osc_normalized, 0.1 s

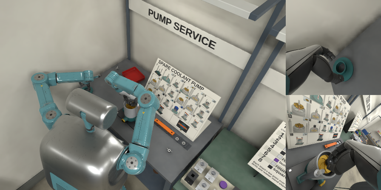R 477 -1 158, 0 0 -100, 17 -99 0, 14, tips 14 27 123, 24 59 126, 5 55 123. L 512 408 52, 0 0 -100, -27 -96 0, 66, tips 15 -6 124, 23 -87 125, 6 -87 125. Base. Camera -255 -453 1240, 58 30 -76, 48 -88 3

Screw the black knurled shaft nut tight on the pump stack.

[-0.001, -0.005, -0.005, 0.000, 0.000, 0.000, 1.00, -0.032, -0.084, 0.044, 0.016, 0.059, 0.034, 0.000, 0.034, 0.023, 0.000, 0.000, 0.000, 0.000, 0.000, 0.000, -0.37, 0.000, 0.000, 0.000, 0.000, 0.000, 0.000, 0.000, 0.000, 0.000, 0.000, 0.000, 0.000]
